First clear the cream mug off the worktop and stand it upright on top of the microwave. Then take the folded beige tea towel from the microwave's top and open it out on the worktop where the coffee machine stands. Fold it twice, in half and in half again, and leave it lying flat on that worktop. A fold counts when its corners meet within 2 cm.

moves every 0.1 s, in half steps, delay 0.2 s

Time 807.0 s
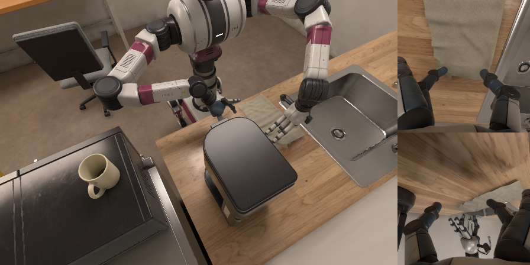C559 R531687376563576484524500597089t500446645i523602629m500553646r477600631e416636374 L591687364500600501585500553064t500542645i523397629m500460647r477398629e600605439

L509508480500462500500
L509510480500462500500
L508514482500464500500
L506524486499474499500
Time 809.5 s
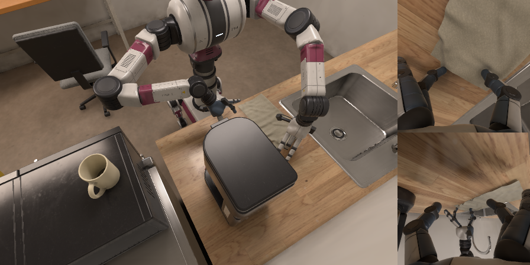C559 R531687376563576484524500597089t500446645i523602629m500553646r477600631e416636374 L594699357500600500555500583069t500545645i523397629m500458646r477398629e594617432

L494504500501510499500m500492500
L492504500503510500500t500504500m500491500
L492504500501508501500t500504500
L493504498500508500500t500505500m500492500
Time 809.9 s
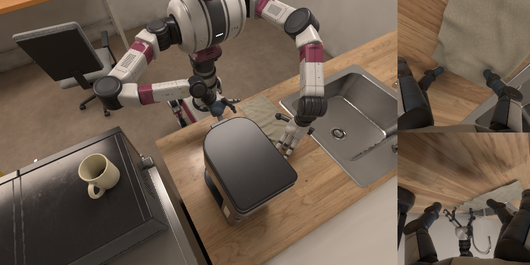C559 R531687376563576484524500597089t500446645i523602629m500553646r477600631e416636374 L593699356500600500560500580078t500548645i523397629m500453646r477398629e594617432

L494504500501508499500t500505500
L493504498501508499500t500507500m500492500
L493504498500508500500t500507500
L493504498500508500500t500506499
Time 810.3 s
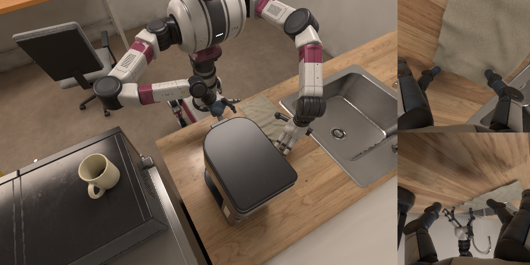C559 R531687376563576484524500597089t500446645i523602629m500553646r477600631e416636374 L592699356500600500566500575089t500552645i523397629m500446647r477398629e594617432

Lt500505499
Lt500499500m500498500
L500496500t500493501i500501501m500507501r500501502
L500486500t500487501i500504503m500515501r500504503
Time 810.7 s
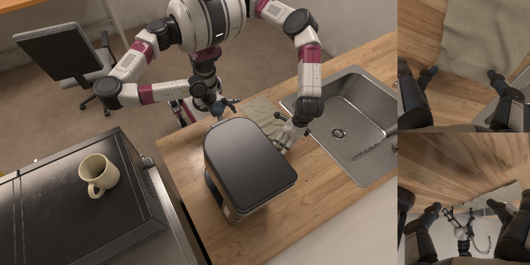C559 R531687376563576484524500597089t500446645i523602629m500553646r477600631e416636374 L591699356500600500569500572098t500557645i523397629m500441647r477398629e593617432

L500468500t500484500i500507506m500523500r500506505
L499458501t500487500i500507505m500518500r500506505
L499470501t500508499i500496497m500492499r500496497
Lt500512500
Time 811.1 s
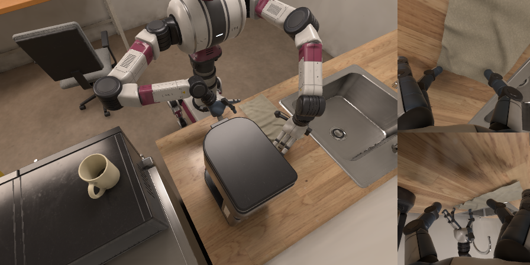C559 R531687376563576484524500597089t500446645i523602629m500553646r477600631e416636374 L591696356500600500569500572076t500548645i523401632m500454647r477401632e593615432

hold
hold
hold
hold
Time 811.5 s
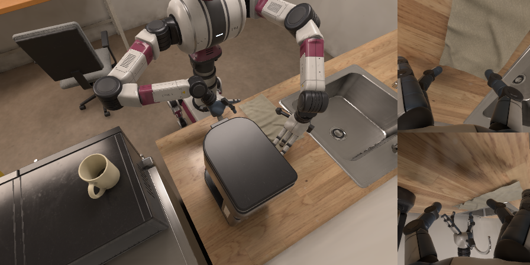C559 R531687376563576484524500597089t500446645i523602629m500553646r477600631e416636374 L590692356500600500569500572087t500553645i523399630m500448647r477398630e593613433

L496498501500516500500t500492500m500504500
L493496504500532500500t500489500m500512500
L490494504500538500500t500497500i500499499m500504501e496488501
L490494504500538500500t500495500i500501501m500509501r500503503e496488501
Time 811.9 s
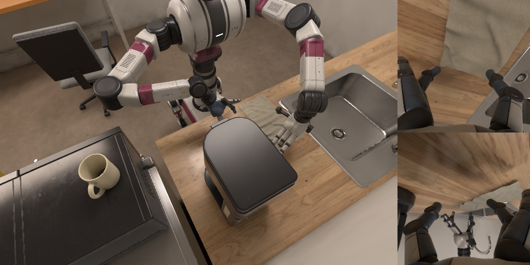C559 R531687376563576484524500597089t500446645i523602629m500553646r477600631e416636374 L590692356500600500575500566086t500552645i523399630m500448646r477398629e593613433

L490494504500538500500t500499500i500499499m500505500r500500499e503496500
L490494504500538500500t500494499i500498498m500504499
L490494504500538500500t500499499m500502499r500499499
L490496504500538500500t500498500
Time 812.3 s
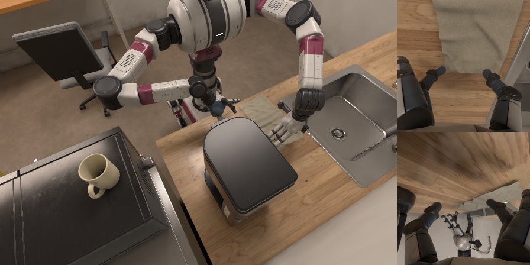C559 R531687376563576484524500597089t500446645i523602629m500553646r477600631e416636374 L588690357500600500591500542072t500547645i523399631m500458647r477399631e593611433

L490496504501536501500t500498500m500501500
L493498504501536501500t500495500i500499499m500508500r500498498
L493498504500538500500t500498500i500498498m500501500r500498498
L490498504500538500500t500499500i500497497m500499500r500497497
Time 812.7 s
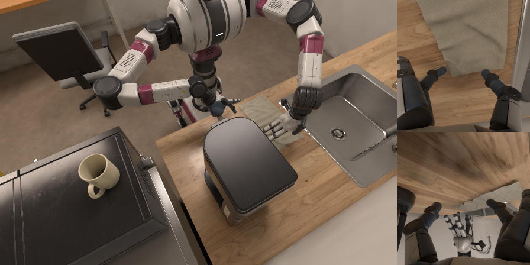C559 R531687376563576484524500597089t500446645i523602629m500553646r477600631e416636374 L585689358500600500599500516068t500545645i523400631m500459646r477399631e594610434

L489498503500538500500
L490500504500538500500
L487500504500538500500
L487500504500536500500
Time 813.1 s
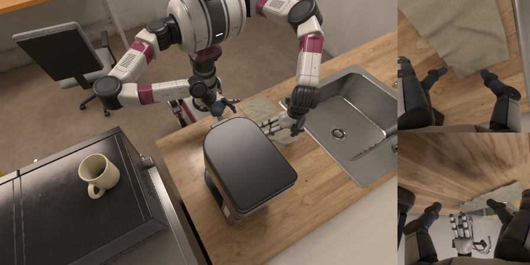C559 R531687376563576484524500597089t500446645i523602629m500553646r477600631e416636374 L584689359500600500599500487065t500543645i523400631m500460646r477400631e595610434

L487502504500536500500
L484504504501538501500
L484506504501538501500
L487508504500538500500
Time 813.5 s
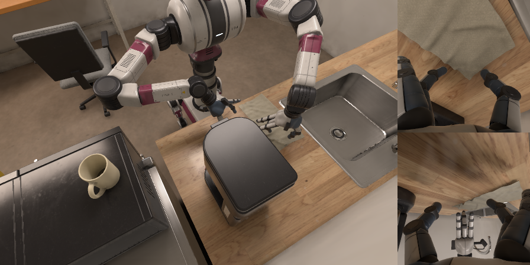C559 R531687376563576484524500597089t500446645i523602629m500553646r477600631e416636374 L581689359500600500592500460066t500543645i523400631m500459646r477400631e596610435

L487508504500538500500
L486510502501536501500
L486510502501536501500
L487510504500538500500
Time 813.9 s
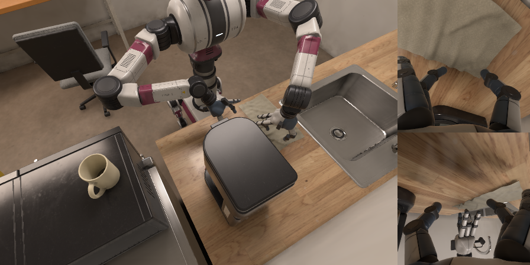C559 R531687376563576484524500597089t500446645i523602629m500553646r477600631e416636374 L578691360500600501576501435066t500543645i523400631m500459646r477400631e596611435

L489510503500538500500
L490512501500534500500
L493524501500522500500
L496534501500510500500
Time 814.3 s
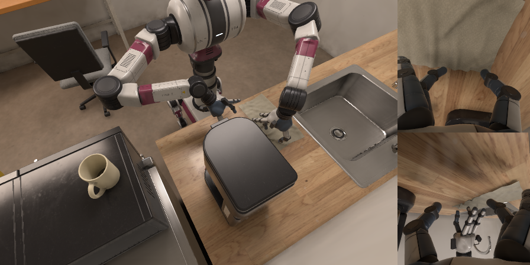C559 R531687376563576484524500597089t500446645i523602629m500553646r477600631e416636374 L575693361500600501556501417066t500543645i523400631m500459646r477400631e596613434

L499526501
hold
hold
hold
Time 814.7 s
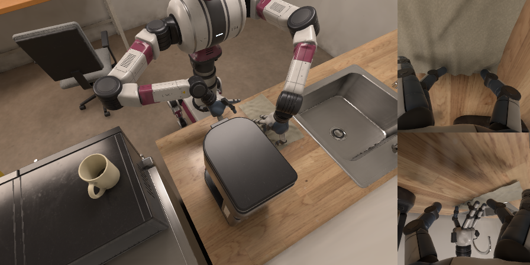C559 R531687376563576484524500597089t500446645i523602629m500553646r477600631e416636374 L574698361500600501549501413066t500543645i523400631m500459646r477400631e596616433

L500504500
L499508499
L500508500
L500506500t500502500m500498500
Lt500503500m500497500
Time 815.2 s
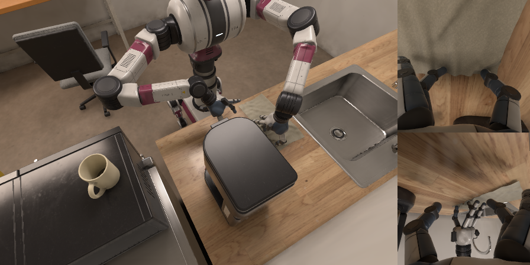C559 R531687376563576484524500597089t500446645i523602629m500553646r477600631e416636374 L574699361500600501549501413066t500543645i523400631m500459646r477400631e596617433

L500506497t500505500m500495500
L502506496t500506500m500495500
L502506496t500506500m500494500
L502506496t500507500m500494501
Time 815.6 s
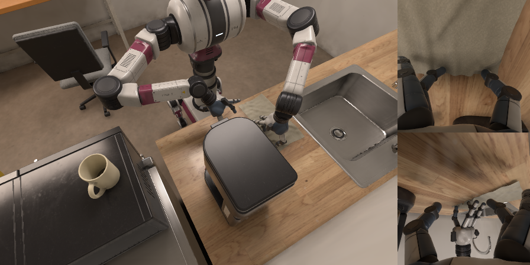C559 R531687376563576484524500597089t500446645i523602629m500553646r477600631e416636374 L574699361500600501549501413070t500544645i523400631m500457646r477400631e596617433

L502506496t500507500m500493501
L502506496t500508500m500493501
L502506496t500507500m500493500
hold
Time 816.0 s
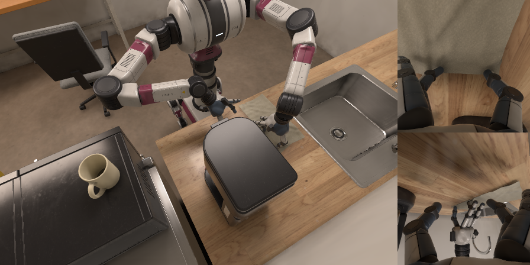C559 R531687376563576484524500597089t500446645i523602629m500553646r477600631e416636374 L575699360500600501549501413079t500550645i523400631m500453647r477400631e595618432

L501504499
L500498500
L501486501t500497500i500497498m500502500r500498498
L504454510t500487500m500511500
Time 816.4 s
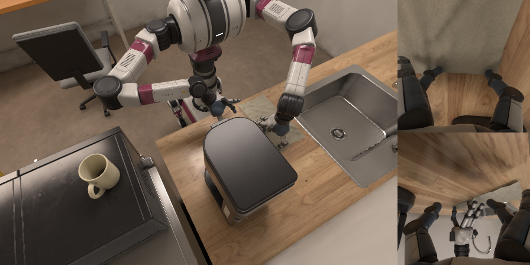C559 R531687376563576484524500597089t500446645i523602629m500553646r477600631e416636374 L575699359500600501549501413085t500552645i523400631m500449647r477400631e595618432

L506428524t500486500
L511426547497498500500m500512500
L518440566497496500500m500512500e548426554
L523446574500494500500m500510500e546434561
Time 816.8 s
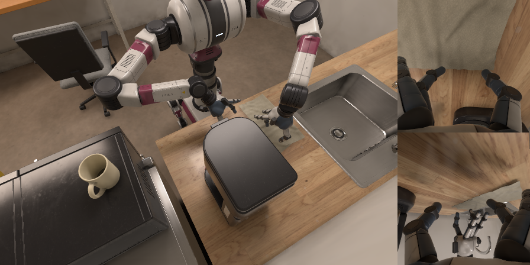C559 R531687376563576484524500597089t500446645i523602629m500553646r477600631e416636374 L576688363500600501550500413068t500543645i523398629m500457647r477400632e597612435

Re499506501 L521450571500494500500t500494500m500505500
L512468544t500496500m500503500
L505492517t500495500m500502500
Lt500495500
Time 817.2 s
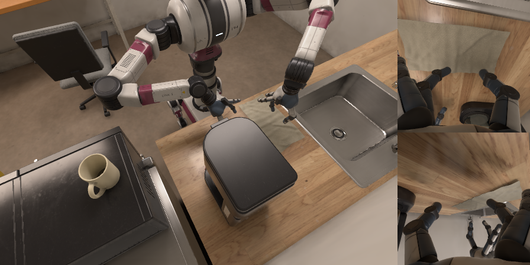C559 R531687376563576484524500597089t500446645i523602629m500553646r477600631e416637374 L580677377501600498553498415054t500539645i523397629m500467647r477400632e608597448

Lt500497499m500504499
Lt500492499i500504504m500512498r500499499
Lt500498500i500500501m500503500r500497497
Lm500497501r500496496
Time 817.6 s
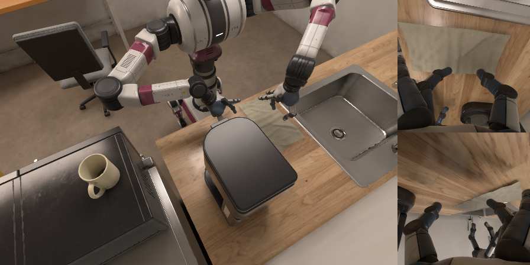C559 R531687376563576484524500597089t500446645i523602629m500553646r477600631e416637374 L580677378500600499553499415048t500535645i523397629m500469647r477400632e609596450

Lr500496496
L498506504i500499499r500497498
L494542514500502500500i500498498m500498500
L491580525r500496496
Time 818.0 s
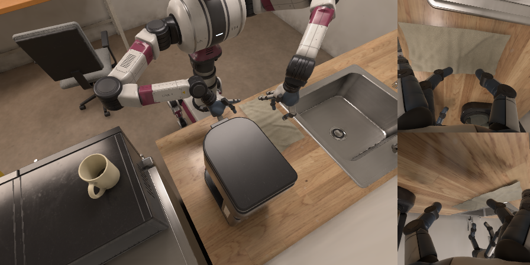C559 R531687376563576484524500597089t500446645i523602629m500553646r477600631e416637374 L580677378500600499553499415044t500532645i523399631m500470647r477401632e609596449

L491590528500504500500r500498498
L492578524
L495558515
L497542506
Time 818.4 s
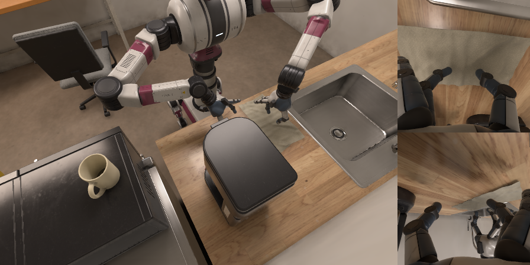C559 R531687376563576484524500597089t500446645i523602629m500553646r477600631e416637374 L579692383501600499551499414046t500532645i523399631m500469647r477398629e611601449

L500522500
hold
hold
hold
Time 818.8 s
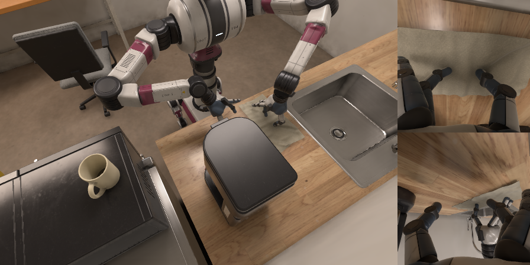C559 R531687376563576484524500597089t500446645i523602629m500553646r477600631e416637374 L578699384500600499551499414045t500532645i523399631m500469646r477398629e611604447

Lt500495500i500498498m500504501
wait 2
Lt500495500m500504500
Lt500495500m500504500
Lt500495500m500504500
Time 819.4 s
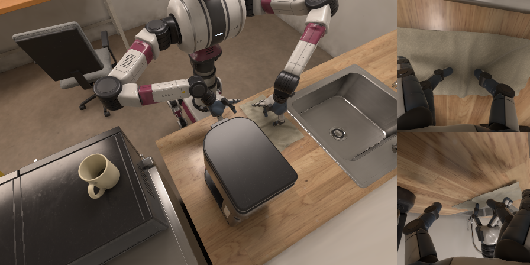C559 R531687376563576484524500597089t500446645i523602629m500553646r477600631e416637374 L578699384500600499551499414041t500530645i523399631m500471646r477398629e611604447

Lt500495500m500504501
Lt500495500m500504501
Lm500504501
Lt500496500m500504500
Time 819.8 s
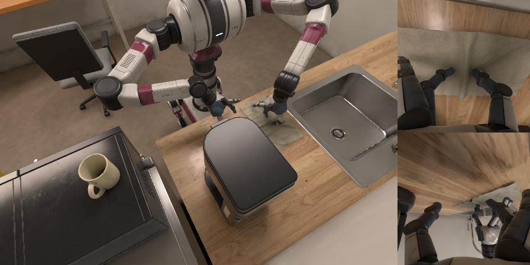C559 R531687376563576484524500597089t500446645i523602629m500553646r477600631e416637374 L578699384500600499551499414031t500524645i523400631m500476646r477398629e611604447

Lt500496500m500504500
Lt500496500m500504500
Lt500496501m500504501
Lt500496501
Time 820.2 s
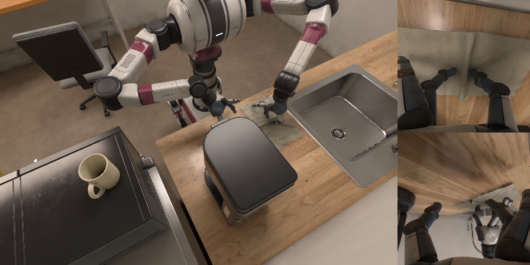C559 R531687376563576484524500597089t500446645i523602629m500553646r477600631e416637374 L578699384500600499551499414022t500520645i523400631m500480646r477398629e611604447

Lt500496501m500503501
Lt500495500m500504500
Lt500494500m500505500
Lt500494500m500505500
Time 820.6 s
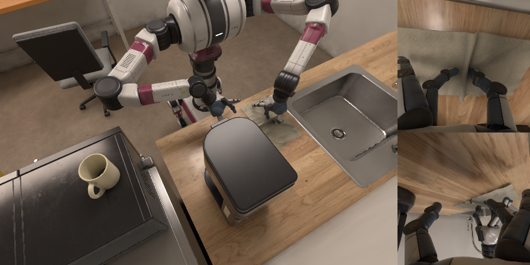C559 R531687376563576484524500597089t500446645i523602629m500553646r477600631e416637374 L578699384501600499551499414014t500516645i523400631m500484646r477398629e611604447

Lt500495500m500504500
Lt500495500m500504500
Lt500499500m500505500
Lt500501500
Lm500505500
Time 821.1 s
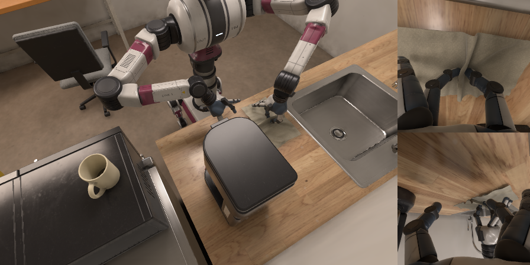C559 R531687376563576484524500597089t500446645i523602629m500553646r477600631e416637374 L578699384501600499551498414003t500509645i523400631m500489646r477398629e611604447

Lm500505500
Lt500499500m500501500
Lt500493498i500499499m500509496r500502502
Lt500487495i500502502m500517491r500506505
Lt500484492i500505504m500524487
L501498501i500507506r500506505
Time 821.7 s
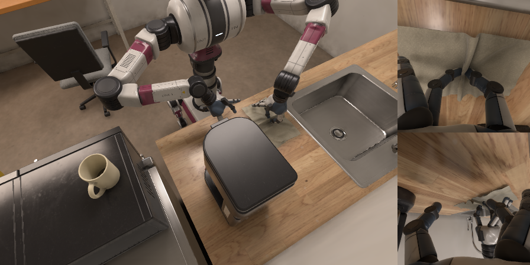C559 R531687376563576484524500597089t500446645i523602629m500553646r477600631e416637374 L578699384501600499551499414001t500510645i523400631m500492646r477398630e611604447

L501484501i500507505r500506505
L501472499i500507505r500507505
L500464500i500506504r500507505
L500472500i500506504r500506504
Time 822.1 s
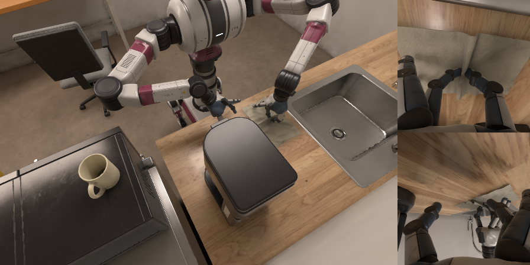C559 R531687376563576484524500597089t500446645i523602629m500553646r477600631e416637374 L578697384500600499551499414000t500510645i523407637m500492646r477405636e611604448

L499488499i500505503r500506504
hold
L500500500
Li500503501
